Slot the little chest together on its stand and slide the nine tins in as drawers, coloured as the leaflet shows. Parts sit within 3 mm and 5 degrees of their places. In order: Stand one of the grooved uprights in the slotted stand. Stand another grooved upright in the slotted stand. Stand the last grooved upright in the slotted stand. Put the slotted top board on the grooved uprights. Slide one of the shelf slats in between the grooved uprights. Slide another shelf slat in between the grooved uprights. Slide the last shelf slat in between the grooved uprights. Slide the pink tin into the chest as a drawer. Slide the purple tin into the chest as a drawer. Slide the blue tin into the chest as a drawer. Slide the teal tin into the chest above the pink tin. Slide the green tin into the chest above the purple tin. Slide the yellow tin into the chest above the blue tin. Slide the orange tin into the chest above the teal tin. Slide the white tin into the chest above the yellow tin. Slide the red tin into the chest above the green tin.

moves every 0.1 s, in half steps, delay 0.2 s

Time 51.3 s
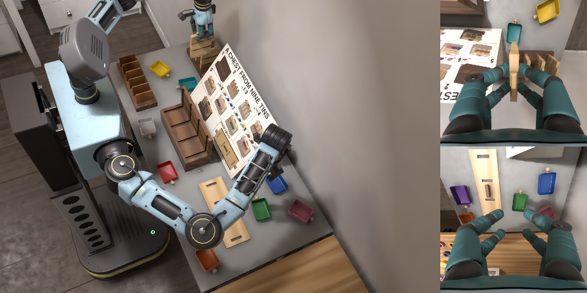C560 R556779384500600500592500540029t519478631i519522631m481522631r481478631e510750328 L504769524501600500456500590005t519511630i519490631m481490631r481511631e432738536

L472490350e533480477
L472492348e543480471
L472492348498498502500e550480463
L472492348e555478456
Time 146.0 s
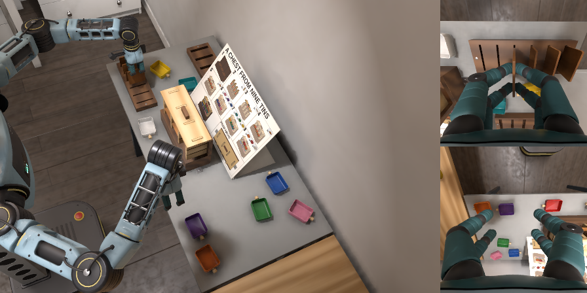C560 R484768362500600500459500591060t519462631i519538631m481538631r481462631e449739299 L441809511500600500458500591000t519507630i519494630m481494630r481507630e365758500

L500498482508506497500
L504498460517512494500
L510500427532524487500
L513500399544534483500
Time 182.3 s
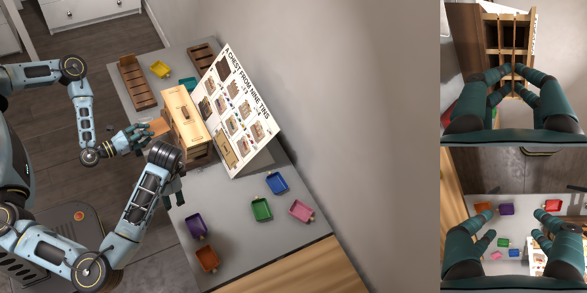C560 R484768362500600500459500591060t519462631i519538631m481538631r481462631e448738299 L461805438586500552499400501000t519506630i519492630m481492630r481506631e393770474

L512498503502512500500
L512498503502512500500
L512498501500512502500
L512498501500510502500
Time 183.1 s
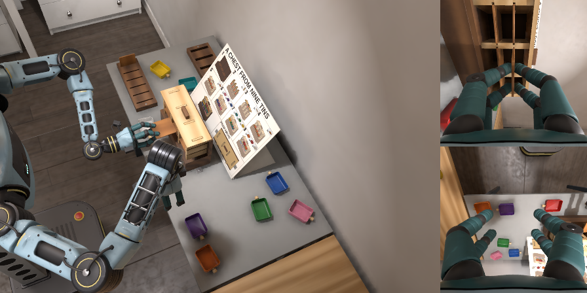C560 R484768362500600500459500591060t519462631i519538631m481538631r481462631e448738299 L466805438591501542501400500000t519506630i519492630m481492630r481506631e392766477

L511498509
L509500507
L507500507
L504500504
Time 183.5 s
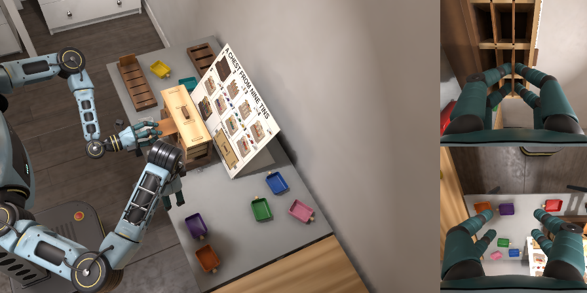C560 R484768362500600500459500591060t519462631i519538631m481538631r481462631e448738299 L468804439591502541502400500000t519506630i519492630m481492630r481506631e392765477

L502498502
Lt500482490r500467475
hold
hold
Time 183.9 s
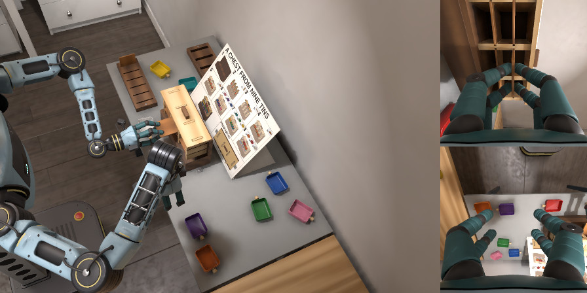C560 R484768362500600500459500591060t519462631i519538631m481538631r481462631e448738299 L469805440591502541501400500000t519506630i519492630m481492630r481506631e392765477

L504500504
L511500507
L527500513
L538498516500498500500
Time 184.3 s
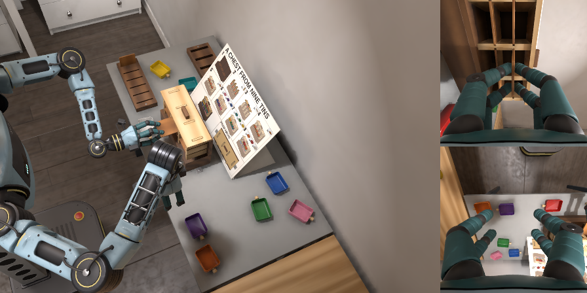C560 R484768362500600500459500591060t519462631i519538631m481538631r481462631e448738299 L470805440591502541502400500000t519506630i519492630m481492630r481506631e392765477

L544498519500498498500
L546498521
L544500521
L538500518
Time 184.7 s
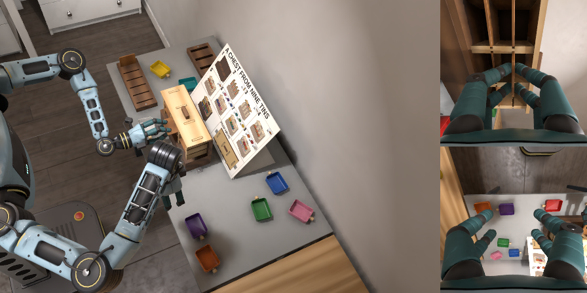C560 R484768362500600500459500591060t519462631i519538631m481538631r481462631e448738299 L476805442591501542501400500000t519506630i519492630m481492630r481506631e393765477

L531500515500500498500
L523498512
L515498510
L509498507
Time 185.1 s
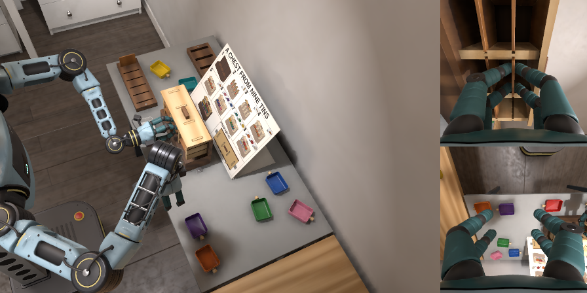C560 R484768362500600500459500591060t519462631i519538631m481538631r481462631e448738299 L483805446591500542500400500000t519506630i519492630m481492630r481506631e394765475

hold
hold
hold
Lt500486493i500526483m500527482r500474483
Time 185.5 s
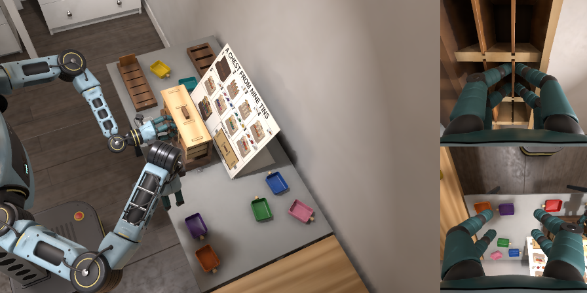C560 R484768362500600500459500591060t519462631i519538631m481538631r481462631e448738299 L485805447591500542500400500000t519506630i519493630m481492630r481506631e394765475

Lt500495498i500510495m500510495r500490495
Lt500501500i500499500m500499500r500501500
Lt500503500i500497500m500497500r500503500
Lt500504500i500496500m500496500r500504500
hold
Li500499500m500499500
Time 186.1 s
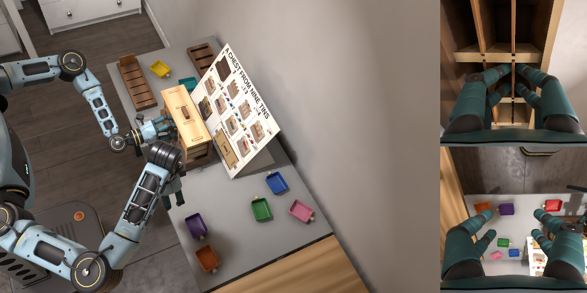C560 R484768362500600500459500591060t519462631i519538631m481538631r481462631e448738299 L485805447591500542500400500003t519509631i519490630m481489630r481509631e394765475

Li500501500m500501500
L496498500
L490500497
L481500494t500505500i500496500m500496500r500506500
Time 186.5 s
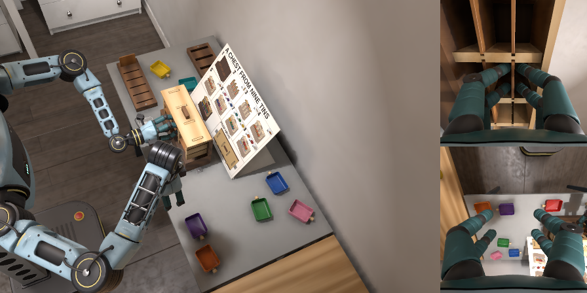C560 R484768362500600500459500591060t519462631i519538631m481538631r481462631e448738299 L485805447591500542500400500006t519511630i519488630m481488630r481510631e394765475

L467498488t500506500i500495500e500498502
L455498485m500495500r500505500e497496506
L455498491498498502500i500497501m500497501
L457500505492494503500
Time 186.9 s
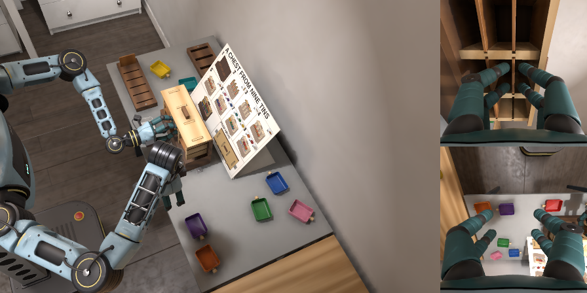C560 R484768362500600500459500591060t519462631i519538631m481538631r481462631e448738299 L483805446591500542500400500012t519515631i519486630m481486630r481514631e394765475

L452502535479484508500r500501500
L441504564464472512500
L429504595452462517500
L425506615443456522500t500500501e432488573
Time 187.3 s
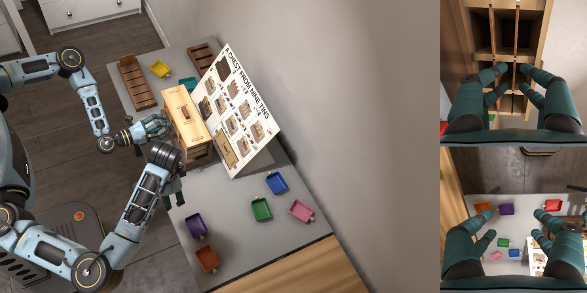C560 R484768362500600500459500591060t519462631i519538631m481538631r481462631e448738299 L476805446589504545502400505017t519517631i519483631m481483631r481517631e392765478

L426504629439452524500
L427502633437452525500
L429500635435450525500
L431498637435450525500
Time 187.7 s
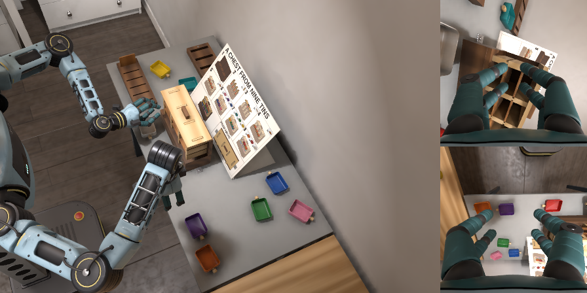C560 R484768362500600500459500591060t519462631i519538631m481538631r481462631e448738299 L462807467572534560508409541018t519517631i519483631m481483631r481517631e381763490

L435496640435450525500
L437494642435450525500
L437492642435450523500e420464530
L437494642435450523500e433468521
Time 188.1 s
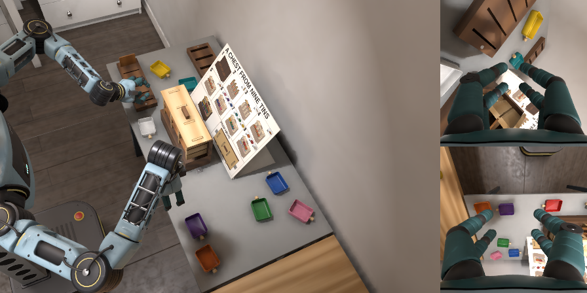C560 R484768362500600500459500591060t519462631i519538631m481538631r481462631e448739299 L449808490547566558503432574017t519517631i519483631m481483631r481517631e363760501

L441496642435450523500
L444504643435452525500
L449510639437454523500
L454516630441456522500
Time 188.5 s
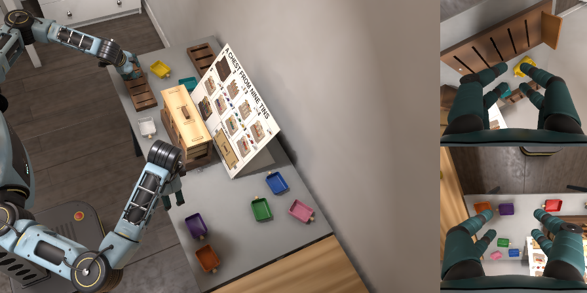C560 R484768362500600500459500591060t519462631i519538631m481538631r481462631e448739299 L439808511525587542488460591017t519517631i519483631m481483631r481517631e351754505

L462518611452464519500
L471514585462470514500
L480510556477480510500
L484506533487488507500
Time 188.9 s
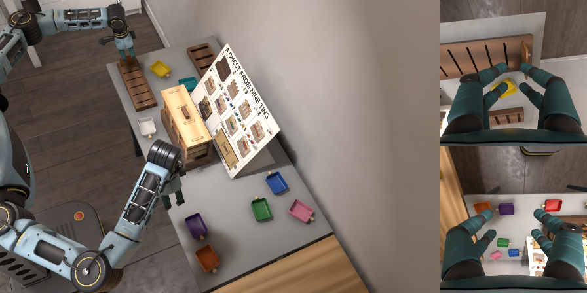C560 R484768362500600500459500591060t519462631i519538631m481538631r481462631e448739299 L430811535504600508465494594017t519517631i519483631m481483631r481517631e354755504

L490502515496494504500
hold
hold
hold
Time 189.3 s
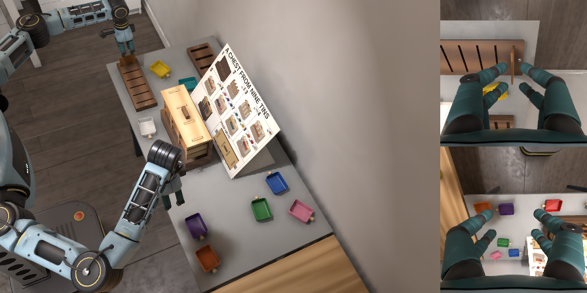C560 R484768362500600500459500591060t519462631i519538631m481538631r481462631e448739299 L428812541501600499458501591017t519517631i519483631m481483631r481517631e361755502

hold
hold
hold
L500498496
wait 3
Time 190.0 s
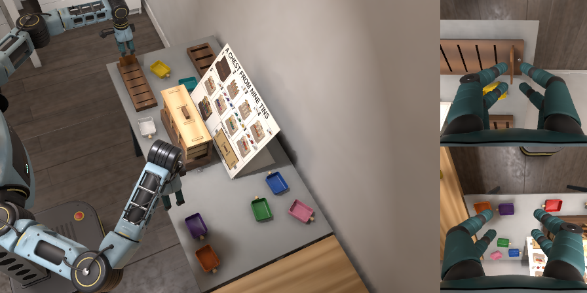C560 R484768362500600500459500591060t519462631i519538631m481538631r481462631e448739299 L428812541501600500458500591017t519517631i519483631m481483631r481517631e361755502

L498510496
L499520494
L499534494
L498540496t500494500i500505500m500505500r500495500
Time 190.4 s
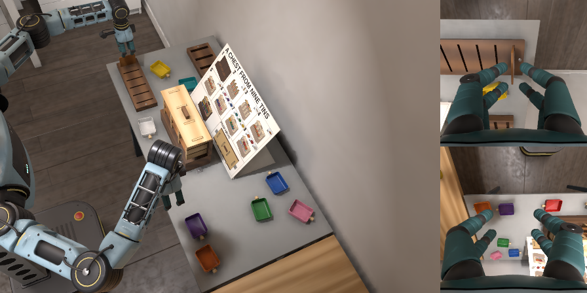C560 R484768362500600500459500591060t519462631i519538631m481538631r481462631e448739299 L428813541501600500458500591017t519517631i519483631m481483631r481517631e361755502

L498534496
L498524498t500494500i500505500m500506500
L498512498t500494500i500506500m500506500r500495500
Lt500494500i500505500m500506500r500495500
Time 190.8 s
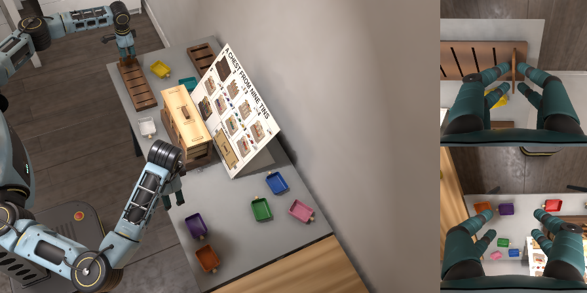C560 R484768362500600500459500591060t519462631i519538631m481538631r481462631e448739299 L428819540500600500458500591010t519513632i519486631m481486631r481514631e361758502

Lt500495499i500506500m500506500r500495500
Lt500499499i500501499m500501499r500495500
Lt500497499i500502499m500502499r500499500
Lt500488494i500516492m500516492r500487493
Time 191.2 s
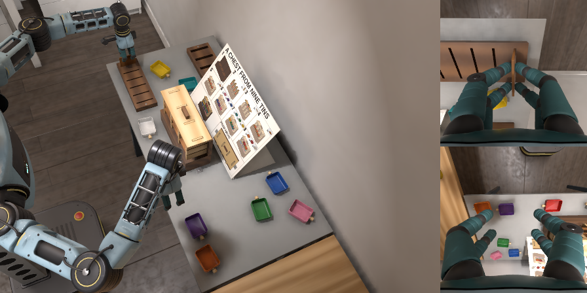C560 R484768362500600500459500591060t519462631i519538631m481538631r481462631e448739299 L428820540501600500458500591001t519508632i519491632m481491632r481509631e361758502

L498496498t500480489i500529483m500529483r500475484
L498490498t500474484i500536474m500537474r500467476
L498480498t500475485
L498470498m500535474
L498458498
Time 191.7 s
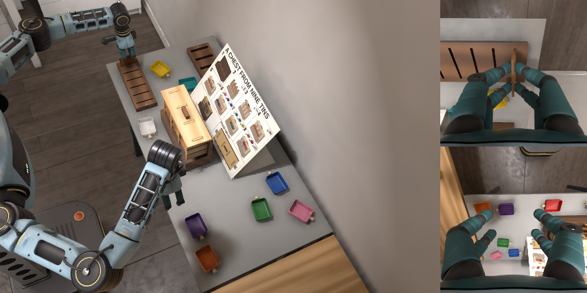C560 R484768362500600500459500591060t519462631i519538631m481538631r481462631e448739299 L428820540501600500458500591000t519506631i519492631m481493631r481507630e361758502

L498450498
L498454498
L498462500
L496476500
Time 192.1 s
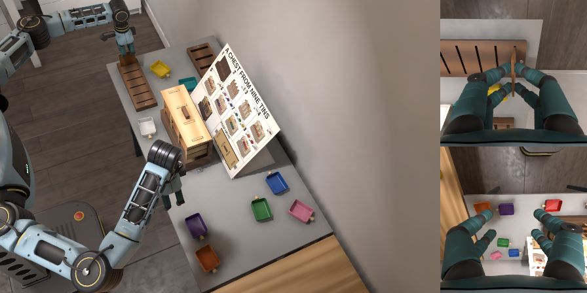C560 R484768362500600500459500591060t519462631i519538631m481538631r481462631e448739299 L428815540501600500458500591000t519506631i519492631m481493631r481507630e361756502

hold
L498494498
hold
hold
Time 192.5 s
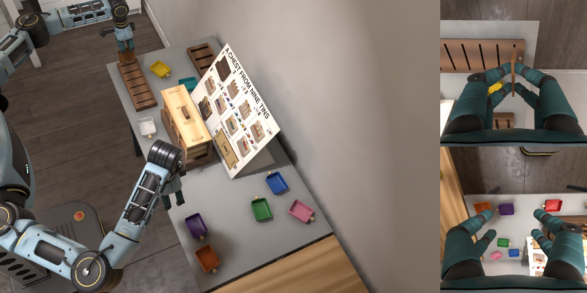C560 R484768362500600500459500591060t519462631i519538631m481538631r481462631e448739299 L428810540501600500458500591000t519506631i519492631m481493631r481507630e360755502

hold
L500498482504506498500e491492505
L504498460513512495500
L510500425525520491500
L515500393534528486500
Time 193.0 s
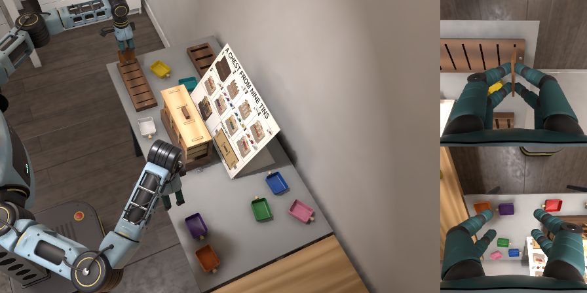C560 R484768362500600500459500591060t519462631i519538631m481538631r481462631e448739299 L428809540501600500459500591000t519506631i519492631m481493631r481507630e360754502

L518500369542534482500
L520500355544538481500
L522502350546540481500
L522504348546540481500
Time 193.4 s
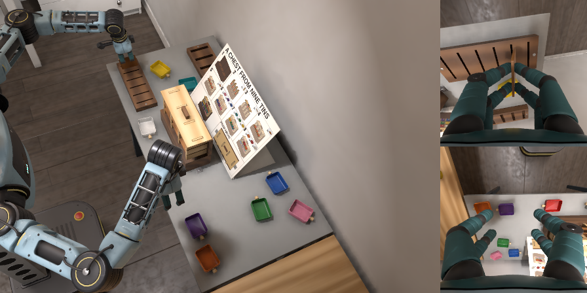C560 R484768362500600500459500591060t519462631i519538631m481538631r481462631e448739299 L431809525509598519472484595000t519506631i519492631m481493631r481507630e350754505

L524504350548540481500
L522502351548540481500
L522502353548542481500e573520478
L522502353549542479500e588520467
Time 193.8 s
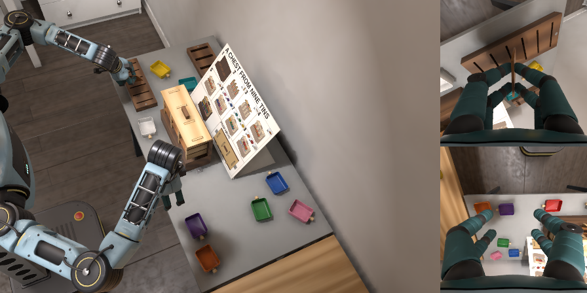C560 R484768362500600500459500591060t519462631i519538631m481538631r481462631e448739299 L436810500525587542491459591000t519506631i519492631m481493631r481507630e351756505

L525502356549540479500e601522457
L527502356549540479500
L539498361548540481500
L548496366548540481500
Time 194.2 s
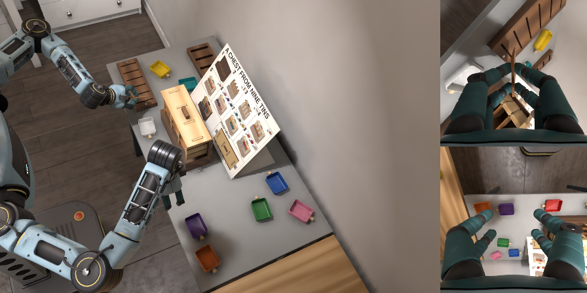C560 R484768362500600500459500591060t519462631i519538631m481538631r481462631e448738299 L441810479543571556504437578000t519506631i519492631m481493631r481507630e365759500

L560492374549540479500
L566490376549540479500
L569486379550540479500e585498399
L571486381550540481500e573492399
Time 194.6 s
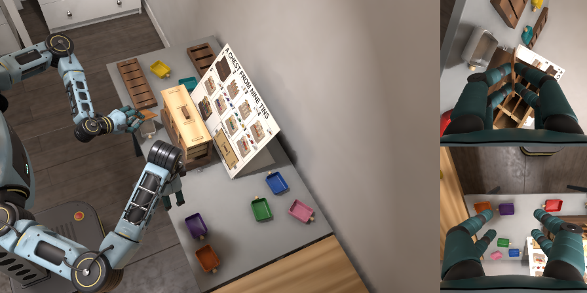C560 R484768362500600500459500591060t519462631i519538631m481538631r481462631e448738299 L449809456563548561512417554000t519506631i519492631m481493631r481507630e384764487

L566486390546538483500e558490408
L559488404540534484500e543492420
L546490425532528487500
L534494445523522490500
